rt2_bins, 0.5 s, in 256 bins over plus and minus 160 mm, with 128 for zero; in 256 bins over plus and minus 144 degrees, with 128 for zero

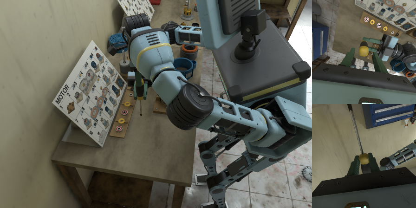R 480 -5 222, 8 99 -6, -100 8 0, 26. L 480 -2 325, 0 0 -100, -9 -100 0, 52. Base. Camera 480 681 927, -6 -67 -74, -100 9 1

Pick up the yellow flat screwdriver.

0 128 128 128 128 128 128 255 129 128 67 128 128 128 135 128 128 128
